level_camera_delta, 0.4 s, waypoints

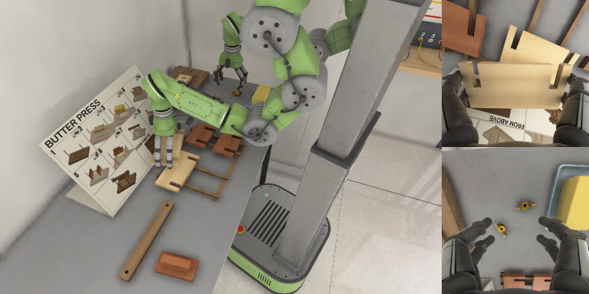R 42 737 1052, -1 100 1, 93 1 -38, 78, tips 18 -47 146, 18 47 146, -18 47 146, -18 -47 147. L -172 738 680, 0 100 0, -7 0 -100, 126, tips 18 87 138, 18 -88 138, -18 -88 138, -18 87 137. Base. Camera 819, 0 74 68, 100 0 0

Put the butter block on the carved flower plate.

R571502487499501499499t500500500i500500500m500500500r500500500 L500500500500500500500t500481508i500526510m500526510r500479508
